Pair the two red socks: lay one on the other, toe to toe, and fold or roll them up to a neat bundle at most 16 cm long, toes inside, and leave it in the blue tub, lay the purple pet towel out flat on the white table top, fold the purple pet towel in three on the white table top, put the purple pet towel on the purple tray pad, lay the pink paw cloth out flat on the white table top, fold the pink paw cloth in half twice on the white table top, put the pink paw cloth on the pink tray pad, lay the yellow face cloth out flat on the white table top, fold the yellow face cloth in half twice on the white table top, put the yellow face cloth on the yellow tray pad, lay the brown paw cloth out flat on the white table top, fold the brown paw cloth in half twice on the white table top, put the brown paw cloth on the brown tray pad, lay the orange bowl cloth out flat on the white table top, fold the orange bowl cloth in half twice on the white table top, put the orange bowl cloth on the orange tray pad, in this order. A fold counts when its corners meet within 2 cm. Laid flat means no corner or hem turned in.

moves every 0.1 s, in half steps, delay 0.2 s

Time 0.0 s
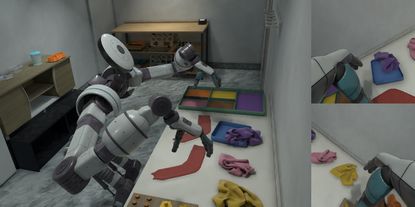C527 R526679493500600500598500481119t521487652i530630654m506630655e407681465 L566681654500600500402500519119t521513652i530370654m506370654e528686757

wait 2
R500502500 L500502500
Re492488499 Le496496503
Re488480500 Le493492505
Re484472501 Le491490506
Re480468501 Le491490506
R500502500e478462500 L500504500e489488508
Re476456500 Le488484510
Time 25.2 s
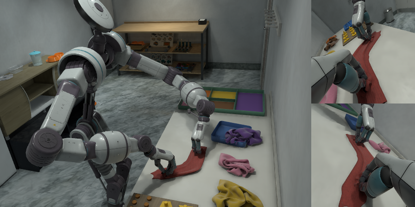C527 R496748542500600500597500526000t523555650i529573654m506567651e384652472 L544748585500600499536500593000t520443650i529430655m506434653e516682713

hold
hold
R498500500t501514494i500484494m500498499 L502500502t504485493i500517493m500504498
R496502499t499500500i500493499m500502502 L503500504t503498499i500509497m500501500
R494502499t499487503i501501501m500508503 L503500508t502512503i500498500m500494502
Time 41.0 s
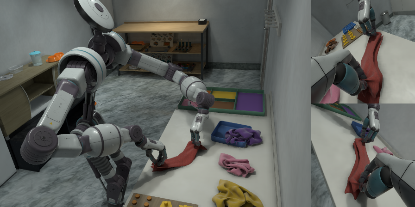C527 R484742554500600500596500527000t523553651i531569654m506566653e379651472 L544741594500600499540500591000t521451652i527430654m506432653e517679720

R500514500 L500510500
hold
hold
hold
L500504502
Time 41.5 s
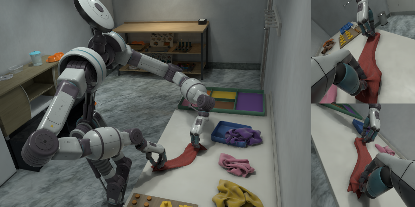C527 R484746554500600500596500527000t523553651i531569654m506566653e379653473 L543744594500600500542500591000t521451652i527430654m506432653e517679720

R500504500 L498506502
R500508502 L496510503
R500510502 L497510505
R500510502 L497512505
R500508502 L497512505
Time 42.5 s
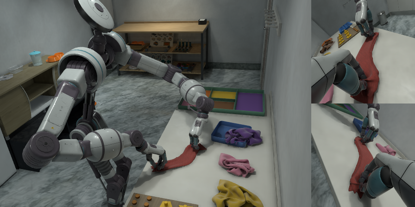C527 R485749555500600500596500527000t523553651i531569654m506566653e379656474 L542748596500600500542500591000t521451652i527430654m506432653e515681721

hold
R498500500t501516494i498486495m501497499 L502502502t503480492i502516494m501504498
R494500499t500500499i498497499m500504501 L503502504t501496498i503504498m500497500
R494500499t499492502i499502500m500505501 L503500506t500504501i502499500m500496502
R494500499t499487502i500506500m500509501 L503500508t500509501i501495500m500492502
R493500497t500490503i500505501m500505501 L503500508i500496501m500495502
R493500497t500492501i500506501m500505501 L503500508t500509501i500493500m500495500
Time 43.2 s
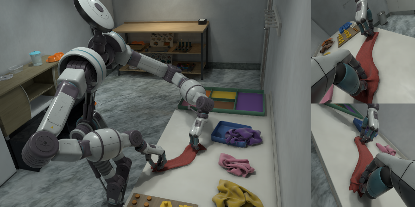C527 R483749555500600500596500527001t521549652i530570654m506570654e379654474 L543748596500600500542500591004t521453652i530429654m506429654e515681722

R493500497t500498500i500502500 L503500508t500502500i500498500m500499500
R493498497t500496500i500505500m500505500 L503500508t500503500i500496500m500497500
R494496499t500499500i500501500m500501500 L503498506t500501500i500499500m500498500
R496492501t500496500i500503500m500503500 L503490506t500505500i500496500m500495500
R498486500t500494500i500505500m500506500 L503482508t500502500i500499500m500499500
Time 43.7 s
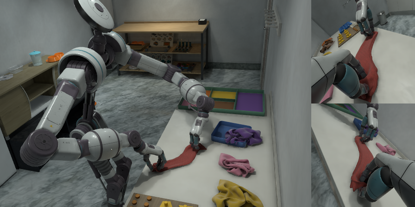C527 R482748554500600500596500527019t521539653i530578654m506578654e378652473 L544748599500600500542500591019t521461653i530422655m506423655e515681723

R498472500t500491500i500509500m500509500 L506462511t500504500i500496500m500496500
R498462500t500489500i500511500m500511500 L506446513t500506500i500494500m500494500
R500462500t500491500i500510500m500509500 L509440517t500509500i500491500m500490500e511466518
R502470500i500506500 L507448519t500511500i500490500m500489500
R504476499 L510454521t500510500i500490500m500490500
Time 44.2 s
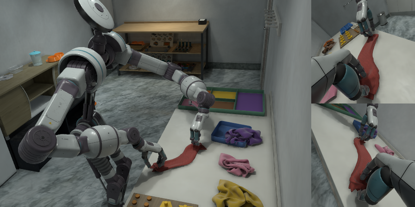C527 R481742554500600500596500527040t521528653i530588654m506588655e379645471 L545739601501600500542500591032t521468653i530416655m506416655e516676727

R504482501 L510460523t500507500
R504486501 L511466518
R502490502 L507474515
hold
hold
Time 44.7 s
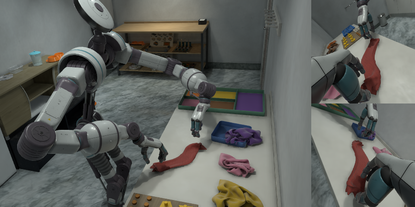C527 R482736554500600500596500527047t521524653i530592655m506592655e379643471 L547728606500600500542500591054t521479653i530404655m506404655e517671731

L500500500
hold
hold
hold
R504504501
R507510503t500501500i500499500m500499500
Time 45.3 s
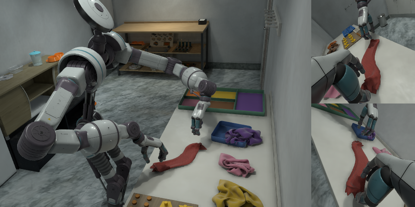C527 R482736554500600500596500527047t521524653i530592655m506592655e379642471 L547727607500600500542500591055t521479653i530404655m506404655e517671731

R511518504
R511522506502498498500t500502500m500498500
R511524506t501503500i500499500m500499500
R511526506500498498500t501507499i500497499m500498499
R509528505t501500500i500500501m500499500
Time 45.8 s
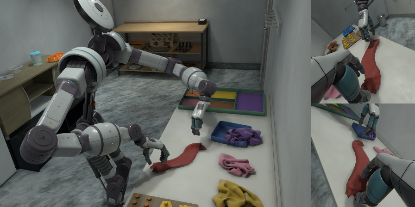C527 R484740555501600501596499528045t521526653i530591655m506591654e379648472 L547727607500600500542500591055t521479653i530404655m506404655e517671731

R507528503t500499500i500499500
R504528501
R502526502
R500522500
R500516500
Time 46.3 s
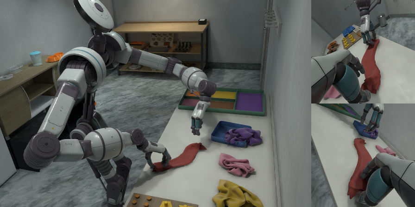C527 R486748556501600500596499529042t522527653i530589654m506590654e379658475 L547727607500600500542500591055t521479653i530404655m506404655e517671731

R500510500
hold
hold
Ri500501501
R500506500t500501500i500500501m500499500 L502500498
Rt500503500i500499500
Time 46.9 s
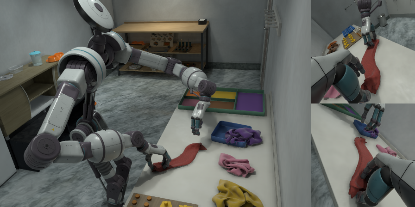C527 R486750556502600500596498529041t522527653i530589654m506589654e379659475 L547727607500600500542500591055t521479653i530404655m506404655e517671731

R502506502500500502500t501514497i500492498m500496499
R504506501t502525494i500485496m500492498
R504506501t502529491i500481495m500490497
R504504499t502521493i500485496m500491498
R504502499t501513496i500490498m500493499
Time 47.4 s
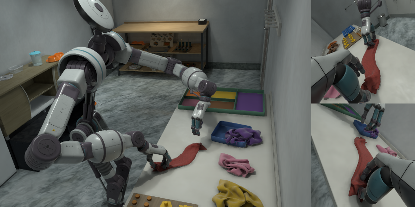C527 R487750557502600501596498529009t523549648i530575651m506581652e379660475 L547727607500600500542500591055t521479653i530404655m506404655e517671731

R504502501i499490498m500494500
R504502501t501512496i499489497m500494499
Rt501514495i499488496m501494499
R504502499i500487496m501494499
R506502501t502515495i500486496m501494499
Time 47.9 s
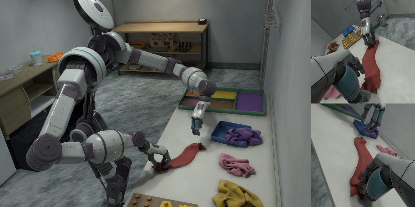C527 R488750557502600501596498529002t523552648i529573652m506574652e380661476 L547727607500600500542500591055t521479653i530404655m506404655e517671731

R506504501t502516494i500485495m500494498
R504504501t502518494i500485495m500493498
R504504501t502518493i500484495
R506504501t502519492i500484494
Ri499483494m500492497
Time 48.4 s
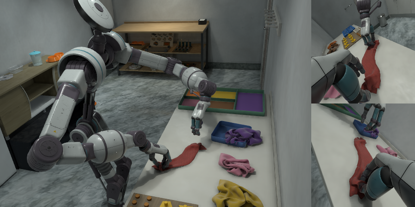C527 R489750557502600501596498529000t523552650i530573653m506573653e381662476 L547727607500600500542500591055t521479653i530404655m506404655e517671731

R504504501t501520492i499483493
R504504501
Ri500482493m501492497
Rt502521491
hold
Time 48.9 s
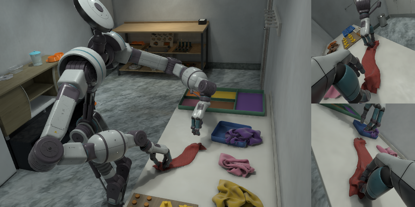C527 R490749557502600501596498529000t523552650i529573654m506572653e381663476 L547727607500600500542500591055t521479653i530404655m506404655e517671731

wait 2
R502500502
R504496501
R506488501500498500500i500481493
R509480503
R511476504498498502500
R509476505t501522491m500491496
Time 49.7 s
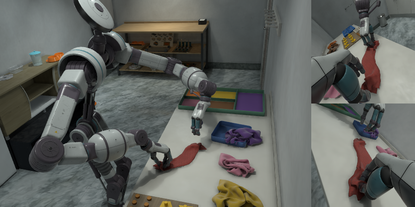C527 R491748558502600501596498530000t523552650i530573654m506571653e382663476 L548727607500600500542500591055t521479653i530404655m506404655e517671731

R509476505
R509478503
R507482503500498500500i498480492
R505488503
R504494501i499480492
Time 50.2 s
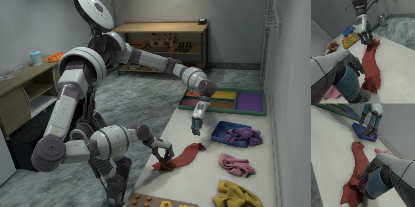C527 R494741559500600500595500530000t523552650i530573654m505571653e385662475 L547727607500600500542500591055t521479653i530404655m506404655e517671731

R502498500t502522490
hold
hold
R507494503500498502500
R513484506500496502500
R522476510500494500500
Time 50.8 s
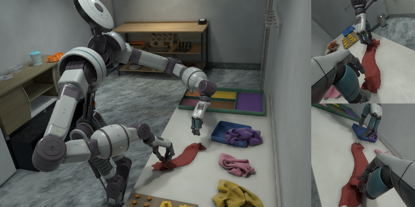C527 R494740559500600500595500531000t523552650i530573654m505571653e385662475 L547727607500600500542500591055t521479653i530404655m506404655e517671731

R529472513500492500500
R533470515500490500500
R536472518500490500500
R536480520500490500500
R536486522500490500500
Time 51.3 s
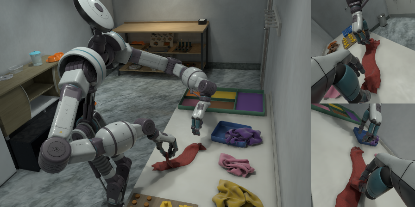C527 R501734562500600500593500537000t523552650i530573654m505571653e392666477 L547727607500600500542500591055t521479653i530404655m506404655e517671731

R539492524500490500500
R541498525502488500500
R541502525500488500500
R539502528500488498500
R538502532500488498500
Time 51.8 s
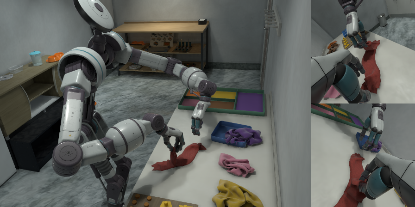C527 R511731568500600500589500546000t523552650i530573654m505571653e403675481 L547727607500600500542500591055t521479653i530404655m506404655e517671731

R538504530500488500500
R536506530500488500500
R534510531500488500500
R532518533500490500500e544518519
R532522533502490500500e545510514
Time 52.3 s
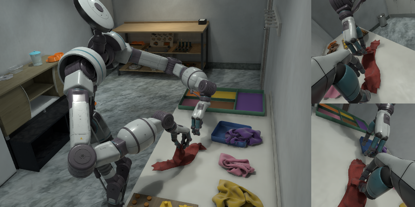C527 R521732576500600500583500556000t524552650i530573654m505571653e415683487 L547727607500600500542500591055t521479653i530404655m506404655e517671731

R527530528502490500500e544496507
R523534525500492498500e543482501
R517534517500496498500e536478498
R512534512e526482498
R506532509e518490499
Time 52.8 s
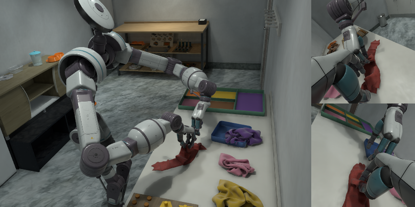C527 R528739583500600500578500562000t524552650i530573654m505571653e425682489 L547727607500600500542500591055t521479653i530404655m506404655e517671731

R505524505
hold
hold
R500500500
hold
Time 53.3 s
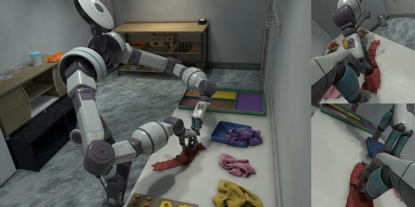C527 R530746585500600500578500562000t524552650i530573654m505570653e429680489 L547727607500600500542500591055t521479653i530404655m506404655e517671731

Rt501520492i499481493m501492497
Rt501518493i499483493m501493497
R502500502t501516494i499484494m501494498
Rt500510496i500489495m500496498
R503500504t499500500i500495498m500500499
R505500503t498489502i501504500m500506500
R505500503i500502501m500504501 L500500500
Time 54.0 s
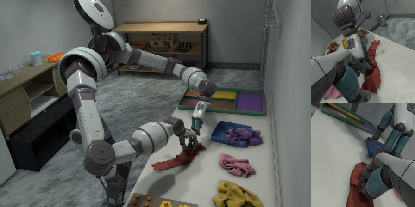C527 R530746586500600500578499562001t523551651i530573654m506571654e429681489 L548727607500600500542500591054t521479653i530404655m506405655e517671731

R505498503t498487502i500506501m500507501 L501500504
R505494503t499495501i500502500m500504501 L503500508
R502486502t500495501i500505500m500507501 L506500513m500498500
R500476500t501494500i500507500m500509500 L509500519
R495454495t500491500i500510500m500511500 L511498527
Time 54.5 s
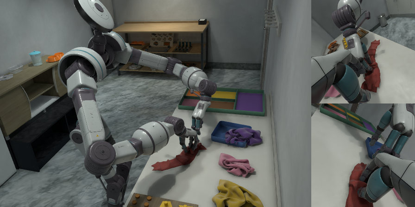C527 R531744586501600501578499562020t521538653i530577655m506579655e430681489 L548727609500600500542500591055t521479653i530404655m506405655e517671732

R488436490t500500499i500499500m500498500 L513496530m500501500
R477450482500506502500t500499500i500500499m500498500 L513496526m500501500
R463480472500512502500t500499500i500501500m500499500 L510498521e498488513
R448496460500514502500t500495500i500506500m500504499 L507500515
R437496450500514500500t500499500i500502501m500501500 L508496511
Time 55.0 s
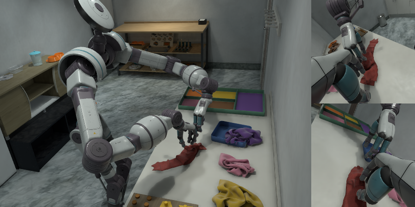C527 R526734583500600500581500559031t521533653i530583654m506584655e426675485 L551726615500600500542500591055t521480653i530404655m506404655e516669737

R425498444500514500500t500498500i500502500m500501500 L504500511
R421498445500514500500i500499500 L504498511
R424498446500514500500t500499500 L506498509
R427502452500514502500t500501500m500499500 L505500507
R432512457500514502500 L503500508
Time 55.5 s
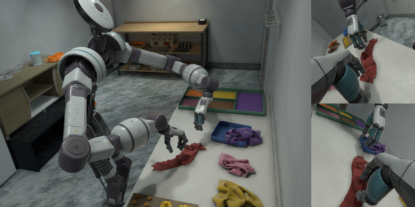C527 R510733570501600500587499549036t521530653i530586655m506586655e409665477 L553725618500600500542500591055t521480653i530404655m506405655e515668738

R436520460498512500500i500499500m500498500 L503500506
R441530466498510500500t501503500i500497500 L503500504
R446534471500510502500t500501500i500499500 L503500504
R458532479500508502500
R469524485500506500500 L502500502
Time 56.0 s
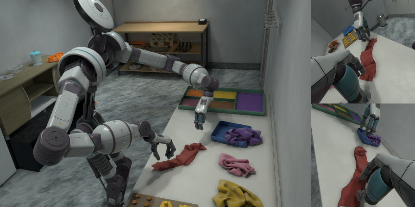C527 R491739559500600500592500538032t521532653i530584655m506584655e390648471 L554726619500600500542500591055t521480653i530404655m506405655e515668739

R484514491
R495504497 L502500500
R500500500
hold
hold
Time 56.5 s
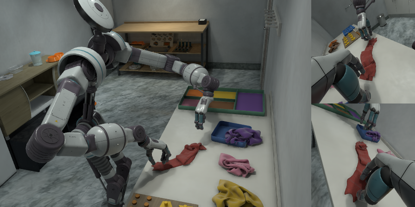C527 R487742557500600500593500536032t521532653i530584655m506584655e387646470 L554726620500600500542500591055t521480653i530404655m506405655e515668739

R500504502500502500500
R500510502500506500500
R499514504500508500500
R499516504500510500500
R501520504500512500500
R500524502500512500500
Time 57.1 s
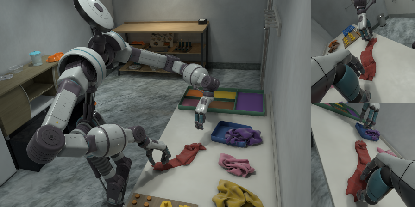C527 R487744557500600500595500532032t521532653i530584655m506584655e387649471 L554726620500600500542500591055t521480653i530404655m506405655e515668739

R500522502500508500500
R500520500
R500516500498502500500
R500512500
R500508500e506500499
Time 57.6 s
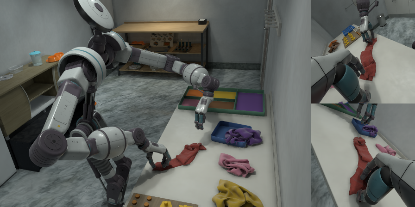C527 R487749558500600500597500525032t521532653i530584655m506584655e387654473 L554726620500600500542500591055t521480653i530404655m506405655e515668739

hold
hold
hold
hold
Rt501508498i500495499m500498499
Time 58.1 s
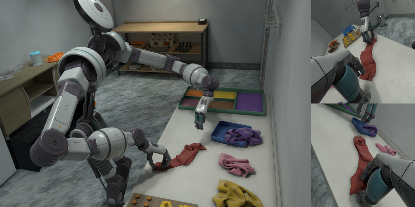C527 R487750558501600500597499524032t521532653i530584654m506584654e388654472 L554726620500600500542500591055t521480653i530404655m506405655e515668739

Rt502517496i500490498m500495499
Rt502523494i500485496m500492498
Rt502523492i500485495m500491497
Rt501517494i500488496m500493498
Rt501513495i500490497m500494499
hold
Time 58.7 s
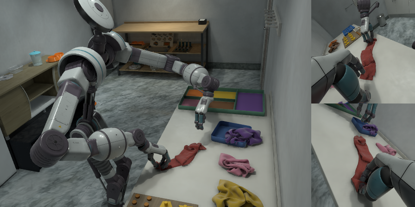C527 R487750558500600500597500524000t523552648i530571651m506574651e388654472 L554726620500600500542500591055t521480653i530404655m506405655e515668739

Rt501514494i499488496m501495499
Rt501514495i499487496
Rt502516494i499486496m500495499
Ri500485495m500495499
Rt502518493i500484495m500494499
hold
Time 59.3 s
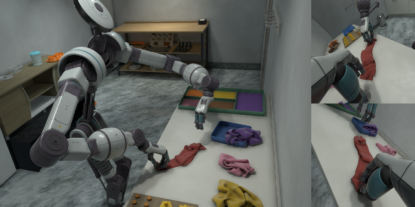C527 R487750558500600500597500524000t523552649i530571653m506570652e388654472 L554725620500600500542500591055t521480653i530404655m506405655e515668739

Rt502519492i499484494m500495498
R498504500t502521492i499483494m500494498
hold
Ri499483493
Rt502522490i498482492m501493497
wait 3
R502496500i499481492
R506484499
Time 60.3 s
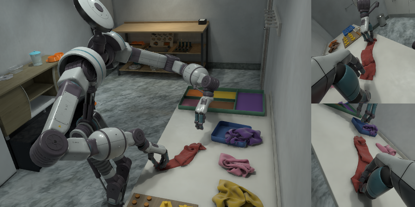C527 R487750558500600500597500524000t522553650i530570654m506567652e388654472 L554726620500600500542500591055t521480653i530404655m506405655e515668739

R511472502500498500500
R515462504500496500500t502522490
R517460505500496500500
R521458506500494500500
R524460508500492500500
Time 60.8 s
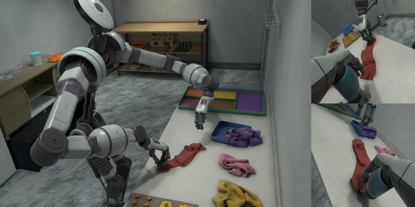C527 R490742558500600500597500526000t523553650i532569654m506567652e389651472 L554725620500600500542500591055t521480653i530404655m506405655e515668739

R530460509500492500500
R533462513500490502500
R537462514500490502500
R540466517502490500500
R540472519502490500500
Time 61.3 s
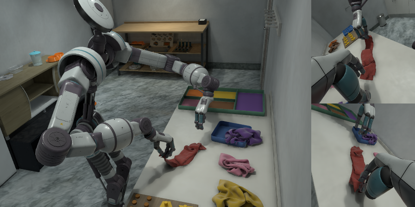C527 R498732561500600500594500534000t523553650i532569654m506567652e395652472 L554725620500600500542500591055t521480653i530404655m506405655e515668739

R540482519500488500500
R540492521500488500500
R541498523500488500500
R541500527500488500500
R544500531500488498500
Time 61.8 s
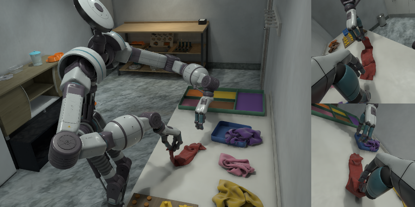C527 R508728567500600500590500544000t523553650i532569654m506567652e405659474 L554726620500600500542500591055t521480653i530404655m506405655e515668739

R542502533500488498500
R540502532500488500500
R538504530500488500500
R536510530500488500500
R534516531500488500500
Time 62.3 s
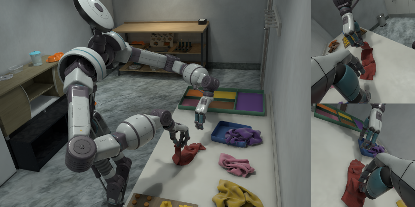C527 R519728575500600500585500553000t523553650i532569654m506567652e417667479 L554725620500600500542500591055t521480653i530404655m506405655e515668739

R532524531502490500500
R529530529502490498500
R525536526500492498500
R522538523500492500500
R517538517500496500500
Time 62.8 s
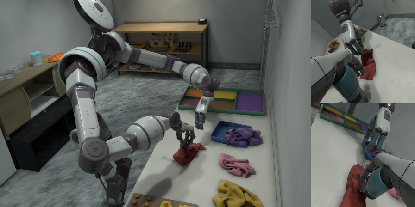C527 R527735583500600500579500561000t522553650i532569654m506567652e427675485 L554726620500600500542500591055t521480653i530404655m506405655e515668739

R514536512
R508532511
R505526505
R500514502
R500506500
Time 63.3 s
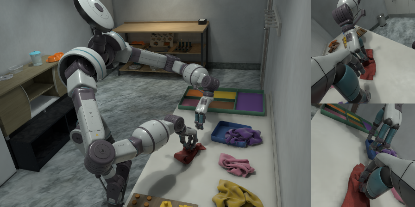C527 R531744586500600500578500563000t522553650i532569654m506567652e430680489 L554726620500600500542500591055t521480653i530404655m506405655e515668739

hold
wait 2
Rt502517493i497485494m500495498
R500500502t501511496i498490496m500498499
Rt501509497i498491497m500498500
R502500502t501502500i500496499m500502501
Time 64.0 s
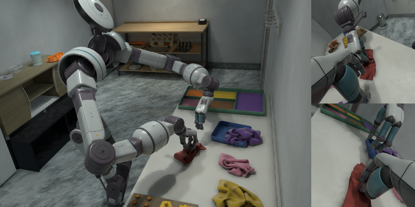C527 R531745586500600500578500563000t522553650i530569654m506567652e430680489 L554726620500600500542500591055t521480653i530404655m506405655e515668739

R502500502t500493502i500502500m500505501
Rt500486502i500508500m500510501
Rt500482502i500512500m500513501
Rt500488501i500510501m500509501
Rt500495501i500504501
